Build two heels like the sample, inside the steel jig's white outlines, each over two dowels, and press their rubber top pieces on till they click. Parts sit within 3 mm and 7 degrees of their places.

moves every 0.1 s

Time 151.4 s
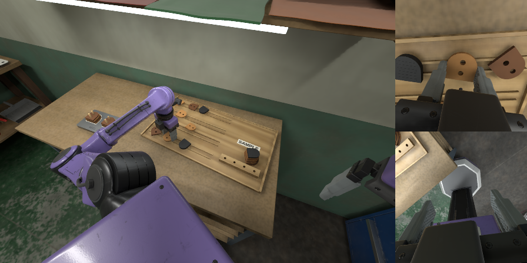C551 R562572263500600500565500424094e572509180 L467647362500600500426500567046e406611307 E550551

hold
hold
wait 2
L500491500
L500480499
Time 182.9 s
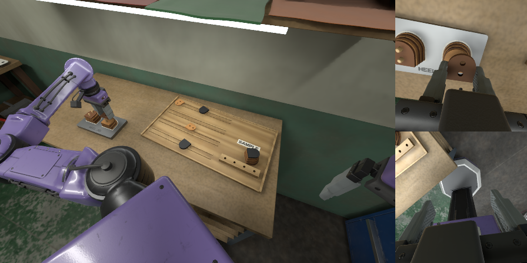C551 R562572263500600500565500424094e572509180 L395632378500600501592501462044e392581294 E550551

L492508496
L497506498
hold
hold
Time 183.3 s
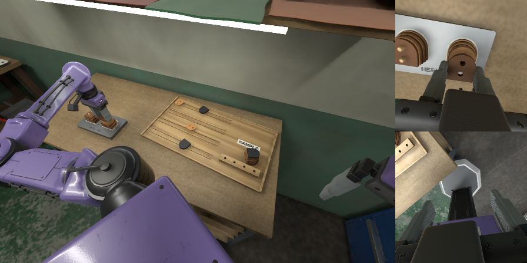C551 R562572263500600500565500424094e572509180 L393634377499600501592501461044e392582293 E550551

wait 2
L501501500
L501502500
L501504500
L501504500
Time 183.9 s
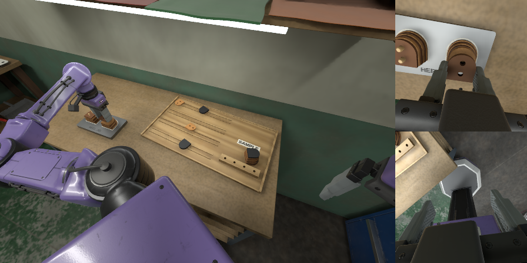C551 R562572263500600500565500424094e572509180 L393635377499600501592501461044e392582293 E550551

L501504500
L501504500
L500504499
L500504499
